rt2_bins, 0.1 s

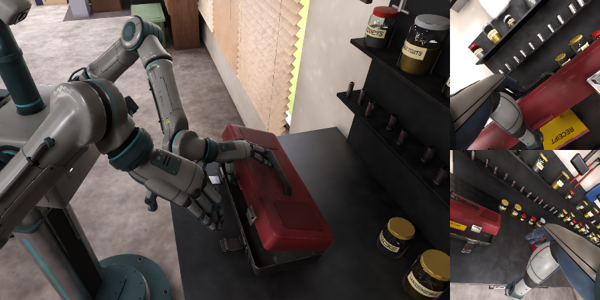R 526 -286 357, 0 0 -100, 100 0 0, 93, tips 15 -10 122, 21 103 119, 4 105 123, -13 105 119, -28 101 98. L 622 21 153, 43 17 -88, -82 -33 -47, 89, tips 15 6 121, 21 -98 121, 4 -99 123, -13 -99 120, -28 -97 101. Camera 640 -612 777, -11 75 -65, 99 14 -1

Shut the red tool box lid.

0 128 128 128 128 128 128 0 128 128 128 128 128 128 128 128 128 128 128 128 128 128 128 125 125 122 132 121 128 7 128 128 128 128 128 128 128 128 128 128 126 128 128 127 127
